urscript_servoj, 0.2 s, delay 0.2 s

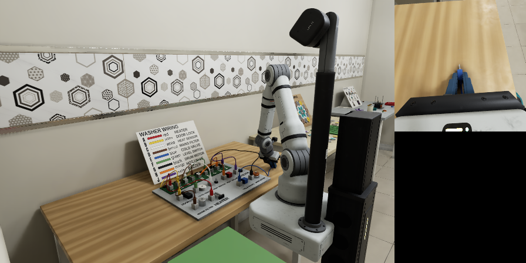R joints 33 26 140 -105 29 -24, 347 -307 836, 3 -57 -82, -100 -5 0, 12. Torso joints 455. Base. Camera -384 958 1415, 72 -65 -25, -68 -73 -3
servoj([0.5702, 0.4505, 2.4499, -1.8390, 0.5022, -0.4169])
rq_move(227)
set_torso([0.455])
set_base([0.000, 0.000, 0.0000])

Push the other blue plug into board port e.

servoj([0.5507, 0.3876, 2.4525, -1.7186, 0.4918, -0.4938])
rq_move(255)
set_base([0.000, 0.000, 0.0001])
